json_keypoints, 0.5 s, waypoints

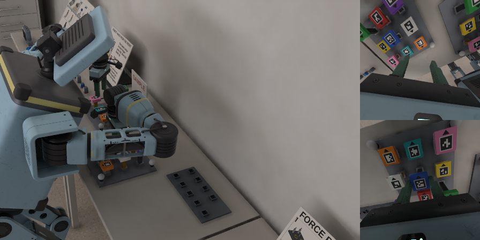R 337 -28 111, 0 0 -100, 1 100 0, 43. L 369 241 193, 0 0 -100, -71 -71 0, 54. Base. Camera -141 -1319 1114, 43 72 -55, 88 -48 6
{"right": {"points": [337.1, -27.5, 231.0, 337.2, -59.5, 111.1, 337.5, 3.6, 110.9]}, "left": {"points": [368.9, 240.3, 313.1, 342.1, 214.6, 193.1, 394.9, 267.1, 193.2]}, "base": [0.0, 0.0, 0.000]}

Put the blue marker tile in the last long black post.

{"right": {"points": [337.1, -28.0, 229.0, 337.2, -66.5, 109.1, 337.6, 9.7, 108.9]}, "left": {"points": [368.7, 240.3, 313.3, 341.9, 214.6, 193.3, 394.7, 267.1, 193.4]}, "base": [0.1, 0.0, 0.000]}
